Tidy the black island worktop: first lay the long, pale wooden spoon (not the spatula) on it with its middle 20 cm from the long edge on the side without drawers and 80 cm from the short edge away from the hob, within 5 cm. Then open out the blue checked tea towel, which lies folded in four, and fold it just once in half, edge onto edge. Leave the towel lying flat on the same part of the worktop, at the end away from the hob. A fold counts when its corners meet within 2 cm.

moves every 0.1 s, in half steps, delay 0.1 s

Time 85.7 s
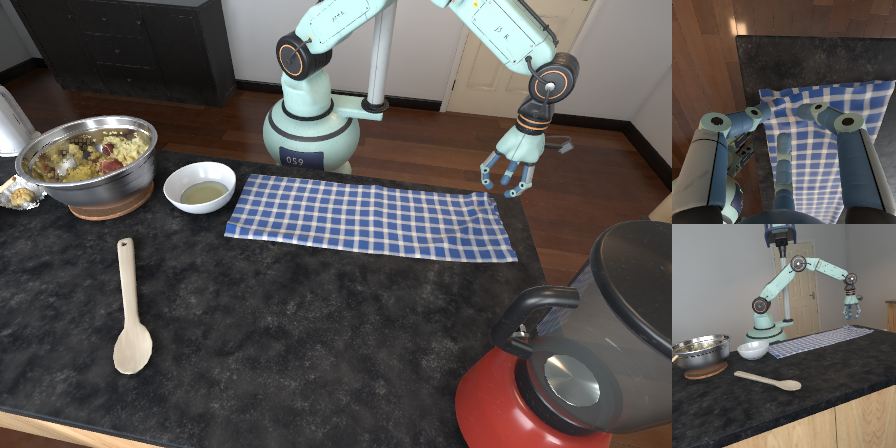C546 R604628404500600500438500422034t500475647i522512647m478513647e538531448

R481534522500510500500
R476542526500512500500
R476544526500514500500
R485544517
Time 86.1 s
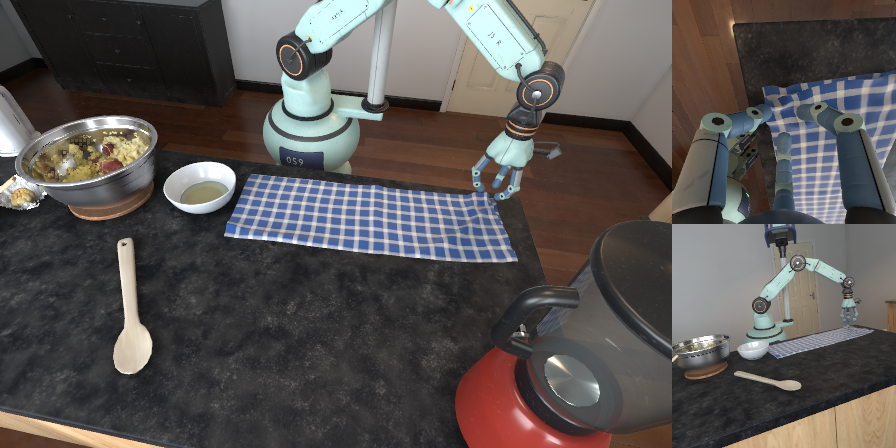C546 R600636408500600500432500427033t500476647i521512647m479513646e538529449

R493538507500504500500
R498522501
R498508501
hold
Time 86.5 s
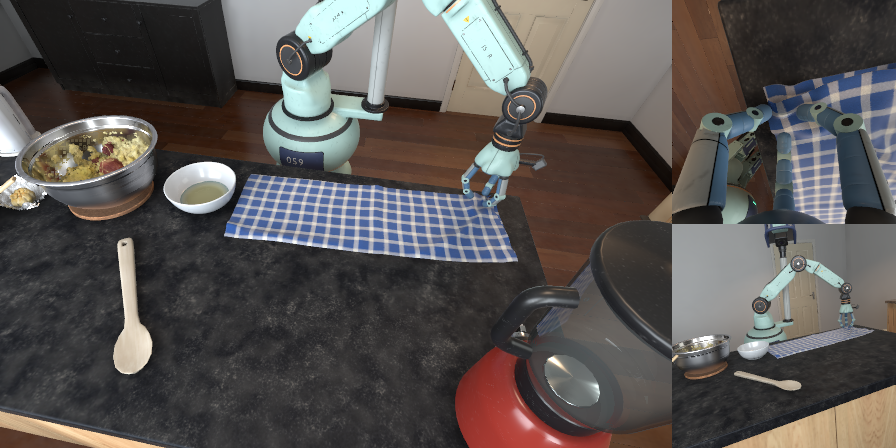C546 R599642410500600500430500429033t500476647i521512647m479513646e538531448

hold
hold
hold
R500502500
R500504500
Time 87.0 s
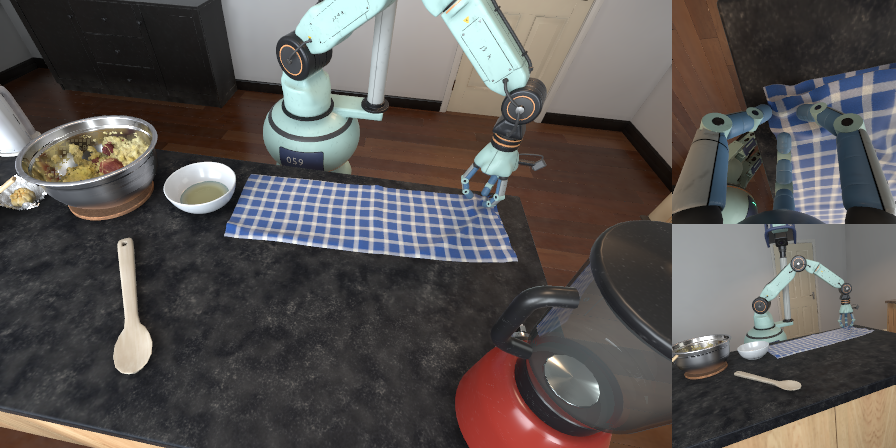C546 R599642410500600500430500429033t500476647i521512647m479513646e538531448

R500504500
R500504500
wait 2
Rt500505500i495497500m504498500
hold
Rt500505500
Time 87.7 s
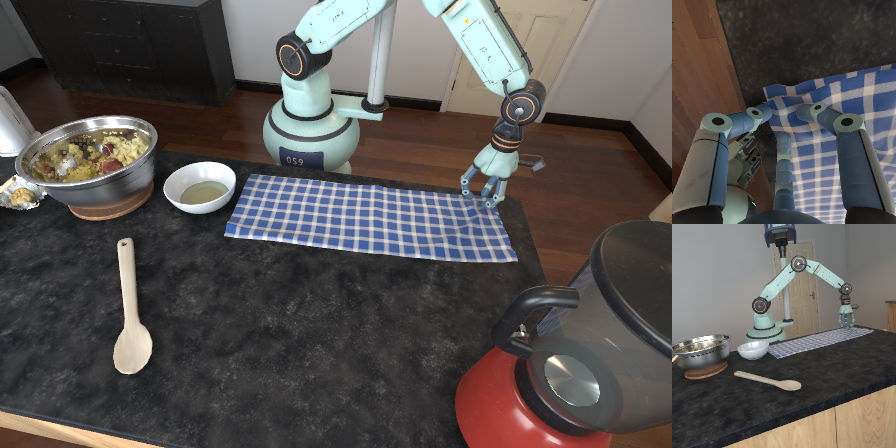C546 R599643410500600500430499429031t500477647i521512647m479512646e539531448

R500504500t500505500i495497500m504498501
Rt500505500i495497500m504497500
Rt500506500i495497500
Rt500506500i495497500m505497500
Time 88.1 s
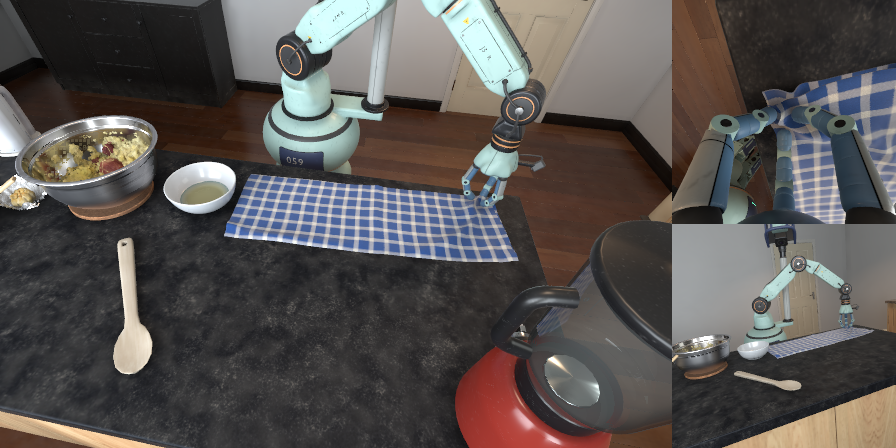C546 R599643410500600500430499429020t500483647i515509647m483510647e539531448

Rt500506500i495497500
Rt500506499i494497499
Rt500507499i494496499m501499499
R502504499t500507499i494496499
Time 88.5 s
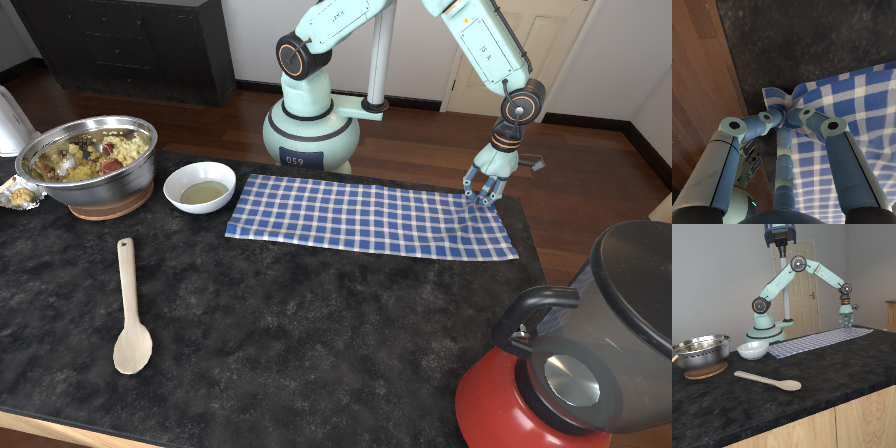C546 R599643410499600500430499429011t500489647i511506647m486509647e539531448

Ri495496499
Rt500502499i498498499m501499500
Rt500512493i486490490m514492493
Rt500521487i475484480m525485484
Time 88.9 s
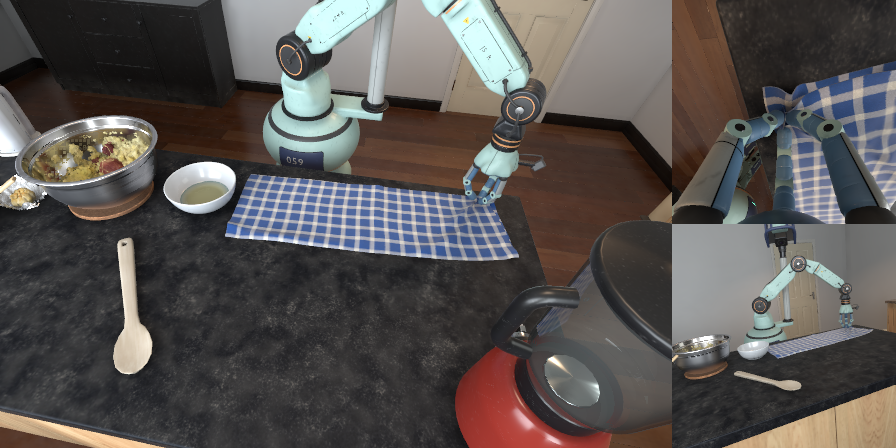C546 R599643410500600500430500429007t500492647i508506648m486508647e539531448

Rt500527481i468480471m531481475
Ri469480472m530483476
Rt500526482m528483477
Ri472479474
hold
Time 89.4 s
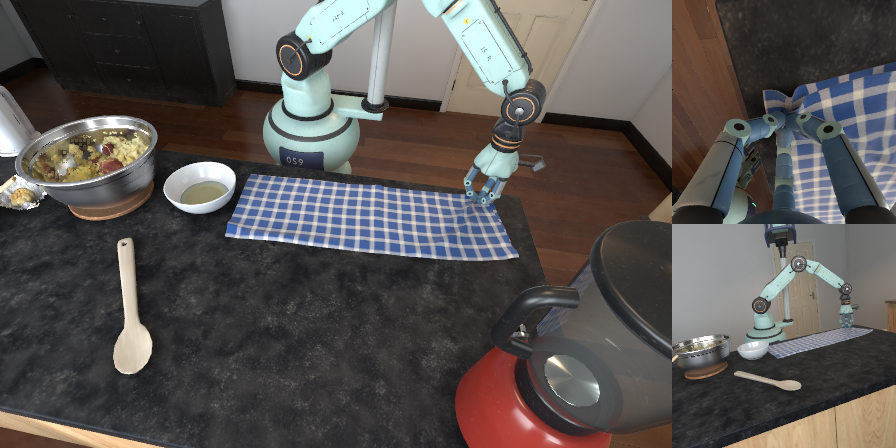C546 R599643410500600500430500429002t500493646i504507646m489507645e539531448

hold
R501480497
R500456493
R498436487
R499430481m528484478
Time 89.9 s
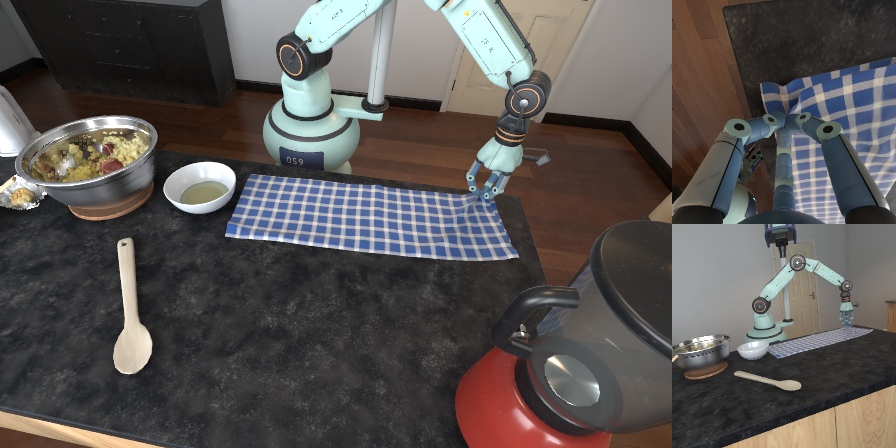C546 R599634408500600500430500429002t500493646i504507646m489506645e536528449

R500454486
hold
hold
hold
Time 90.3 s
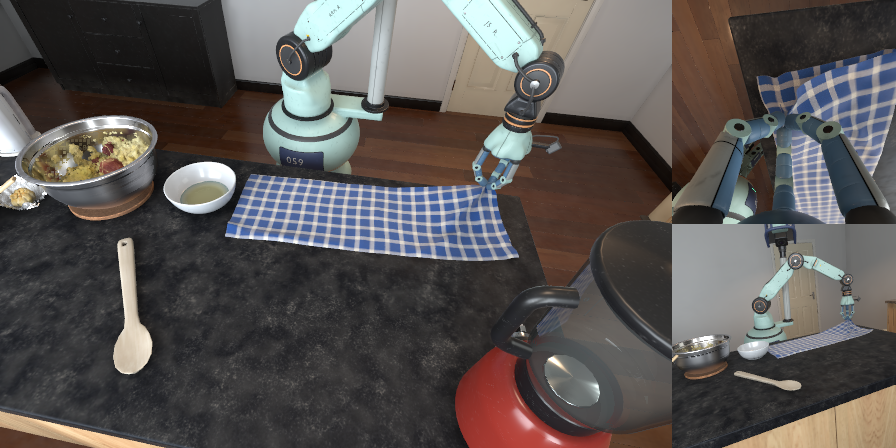C546 R599629406500600500430500429002t500493646i504507646m489506645e535527450

hold
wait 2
R499468481
R499436462
R498428451
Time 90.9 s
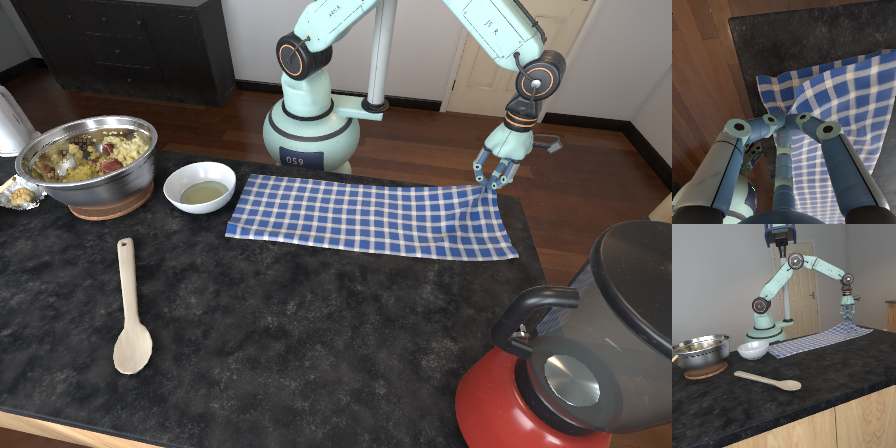C546 R599624404500600500430500429002t500493646i504507646m489506645e533526449

R496436445
R498442436
R497450432
R497456425500500500500
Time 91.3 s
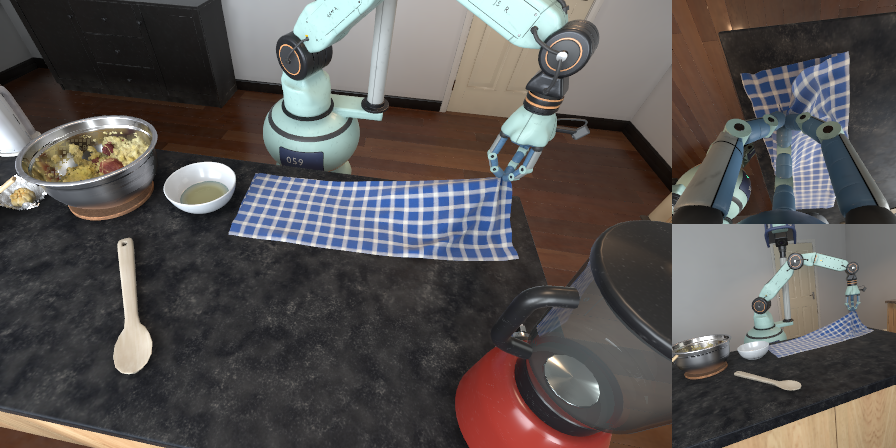C546 R598610391500600500430500429002t500493646i504507646m489506645e533530444

R498464422
R498472422496500498500
R497478420491500494500
R494482417484500487500
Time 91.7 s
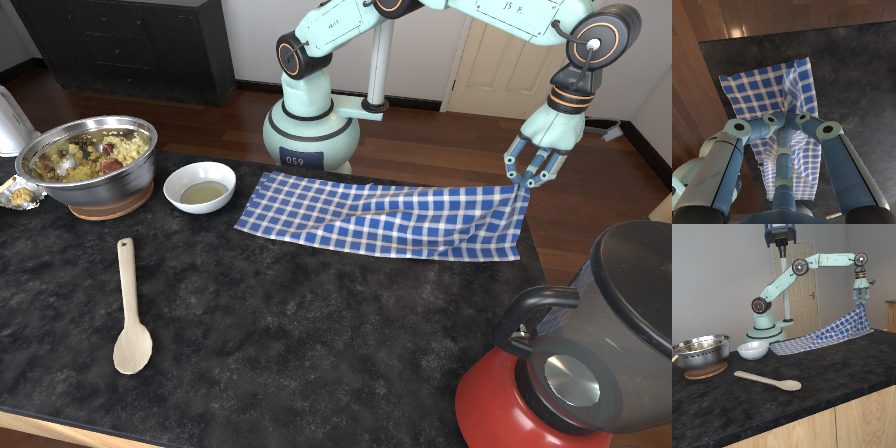C546 R597602373501600499430500429002t500493646i504507646m489506645e536542435

R494490417479500483500
R494498417478500481500
R496504416476500482500
R496512416477500484500
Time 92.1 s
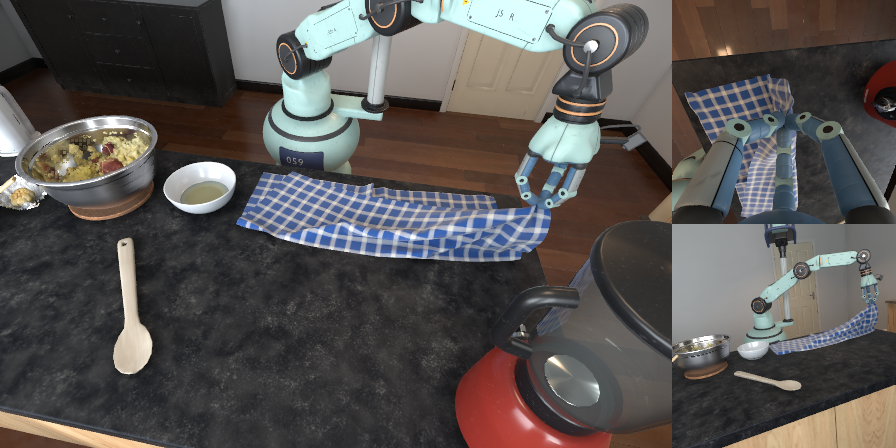C546 R596600357512598486430498429002t500493646i504506646m489506645e533543432

R497520417478500486500
R498528419477500487500
R498534422477500487500
R497542427477500487500
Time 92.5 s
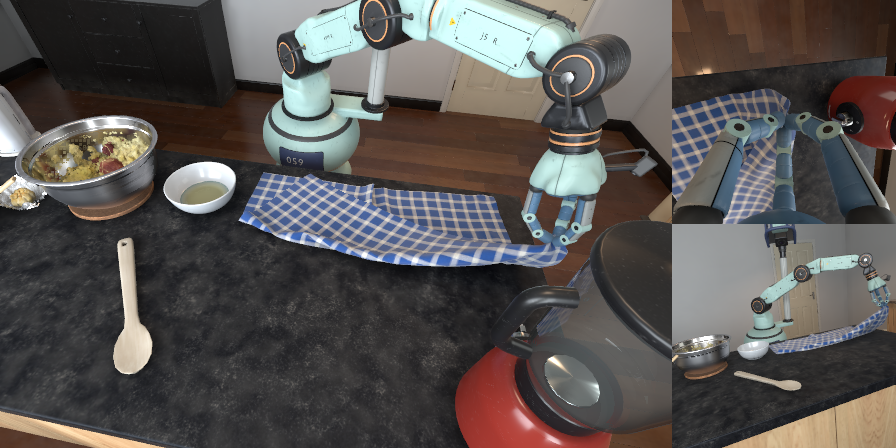C546 R596605336523592469429494429002t500493646i504506646m489506645e530550426

R495550428477502487500
R497558435478502488500
R499564441479500490500
R500572450483500492500
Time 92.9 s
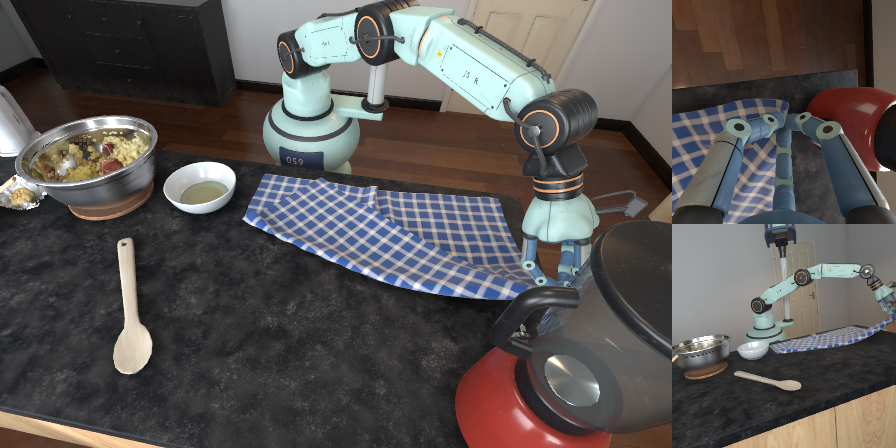C546 R595616321530584455428489431002t500493646i504506646m489506645e528557421

R499576460486500493500
R500582468488500493500
R500580478489500495500
R500566486
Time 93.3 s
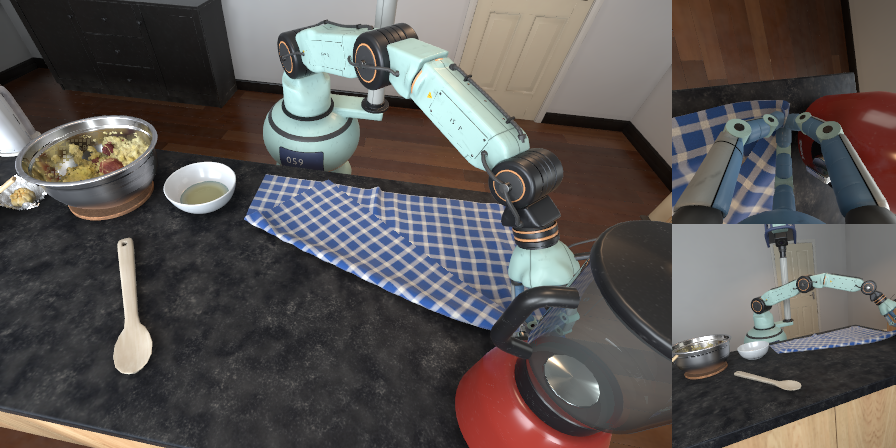C546 R595631313533578448428486433002t500493646i504506646m489506645e529565418

R500546493496502498500
R501524497
R500508500
hold
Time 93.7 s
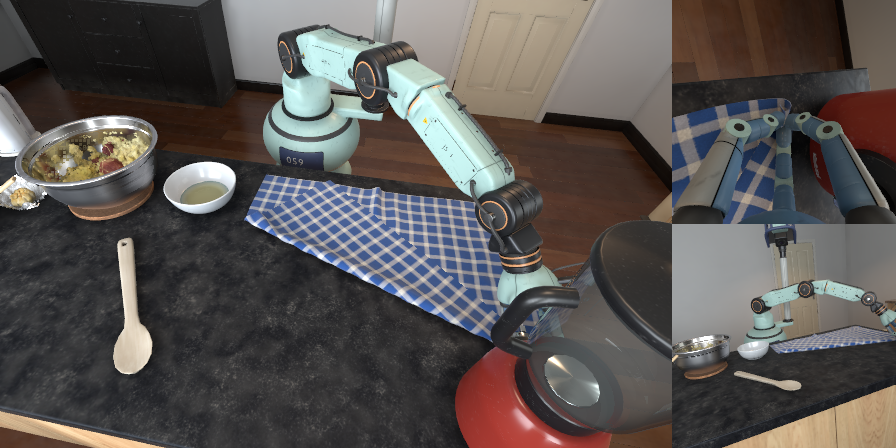C546 R595641310534576445427485434002t500493646i504506646m489506645e529571417

hold
Rt500525483i473480475
Rt500517488i481485483m521488485
Rt500501496i498495495m506497496
Rt500489500i511502500m496503501
Rt500488501i513504501m494504502
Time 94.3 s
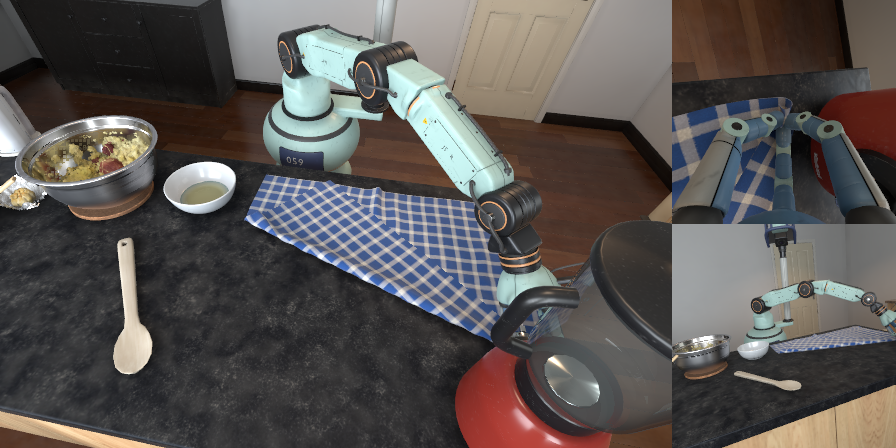C546 R595641311534576445427485434003t500491646i506506645m490505644e529571417

Rt500488502i513505502m492506503
Rt500495501i507503502m495503502
Rt500499500i502501501
Rt500502500i499500500
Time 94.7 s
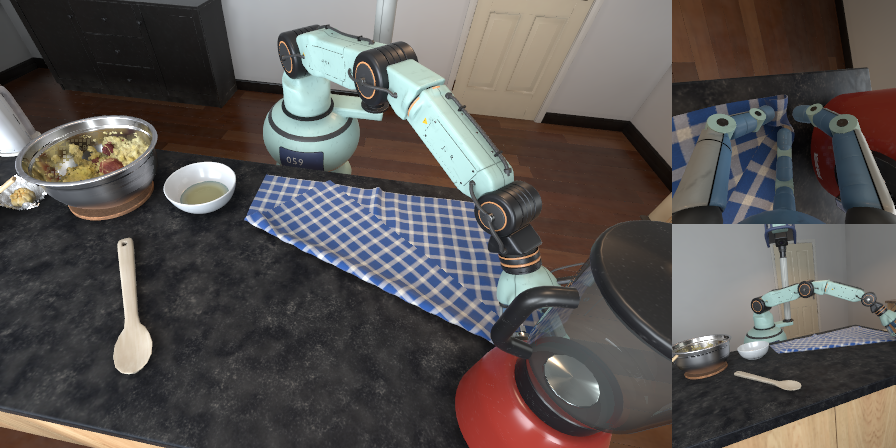C546 R595641311534576445427485434024t500479647i518510647m484510647e529571417

hold
hold
hold
R496482508t500495499i504502499m493503500
R492460517t500495500i504502500m492503500
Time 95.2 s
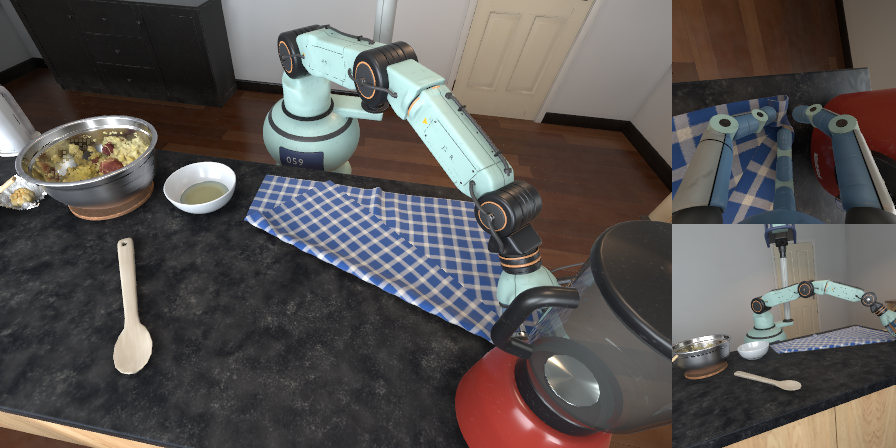C546 R595641311534576445427485434022t500481647i517510647m484510647e529571417

R484440533m495502500
R473432550501498502500t500498500m499501500
R461432567507496507500
R448442581516492513500
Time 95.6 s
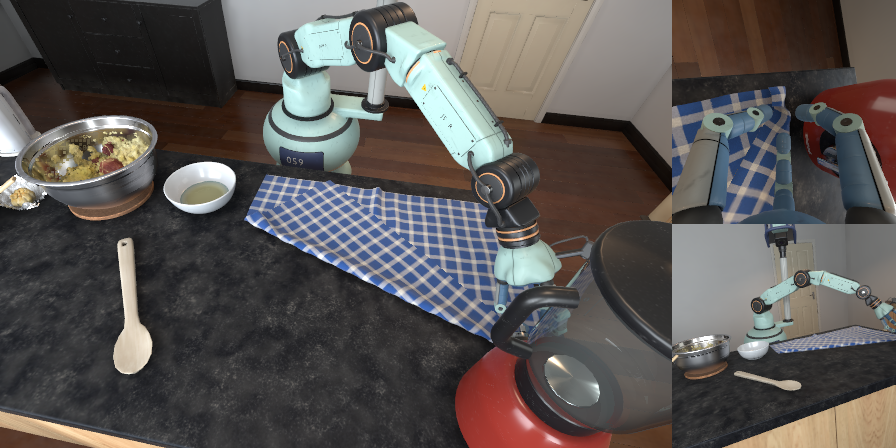C546 R590628320534576445427484433032t500476647i521512647m478512647e523546424

R438460587530488523500
R433478591541484532500
R432488592547480538500
R429490591547478538500
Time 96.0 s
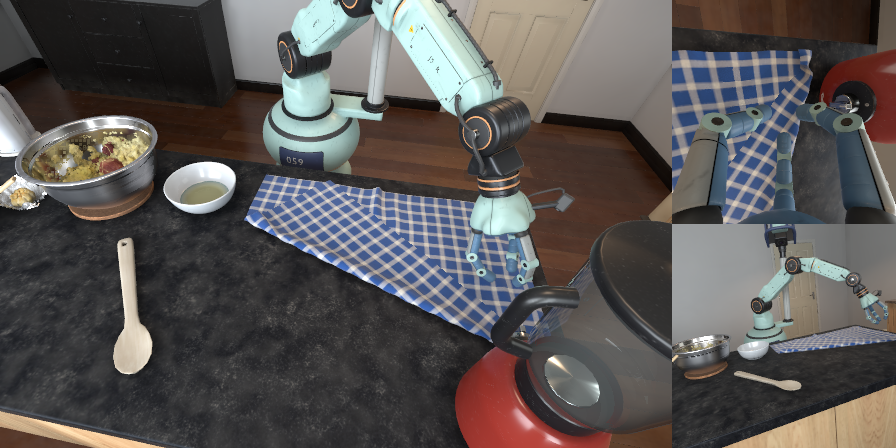C546 R576620340523592467437488423032t500476647i521512647m479512647e518533430

R427492593543480536500
R426494591537482530500
R422500591525482522500
R418504589513484513500
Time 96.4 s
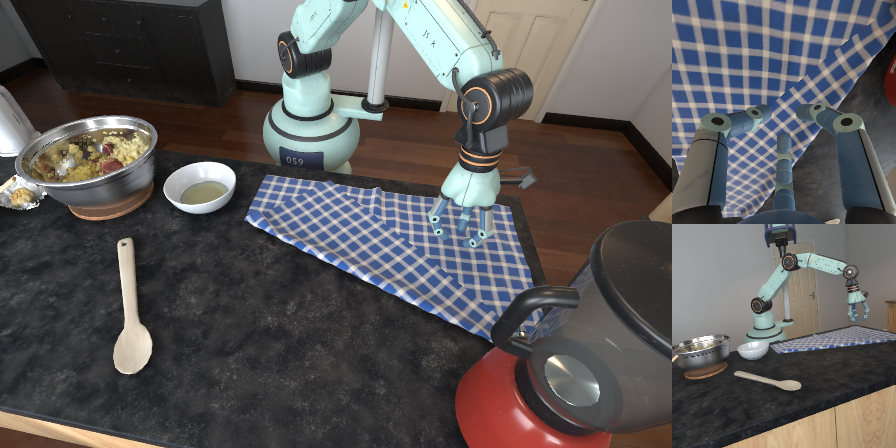C546 R562619358505600494450497414033t500476647i521512647m479512647e515529432

R415504589506486506500
R415506589504486502500
R414506587503486501500
R414506587503486501500
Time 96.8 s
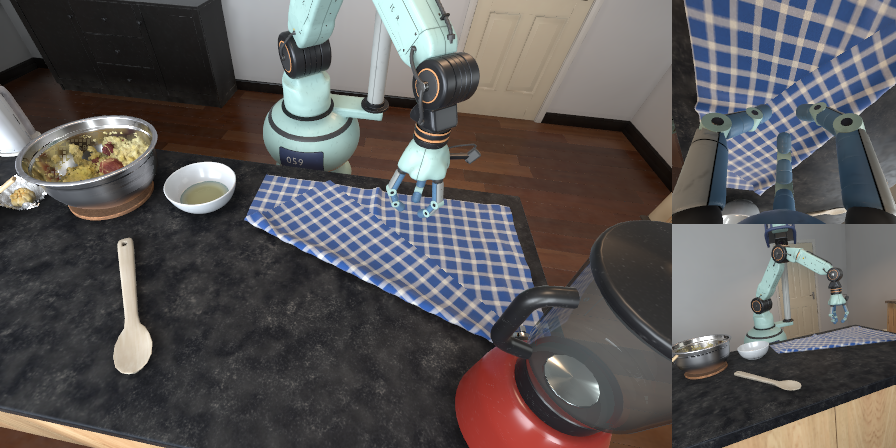C546 R543620378500600499460499408032t500476647i521512647m479512647e505515444

R415506589501484502500
R417508588501484502500
R414508587503486501500
R416506586503486501500
